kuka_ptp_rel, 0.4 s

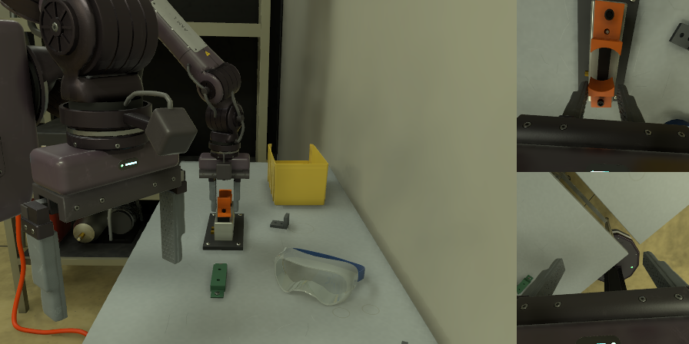R joints 142 -1 -123 94 -51 50 -172, 441 48 254, 0 0 -100, 0 -100 0, 110. L joints 35 143 -85 127 -39 15 33, 113 544 84, 0 0 -100, 77 64 0, 40. Torso joints 704. Base. Camera 751 -150 460, -59 75 -30, 78 62 2

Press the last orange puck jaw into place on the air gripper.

R: PTP_REL {A1 0.03, A2 0.06, A3 0.02, A4 0.08, A5 0.00, A6 -0.03, A7 0.02}
L: PTP_REL {A1 0.04, A2 0.01, A3 -0.09, A4 0.18, A5 0.06, A6 -0.17, A7 0.06}
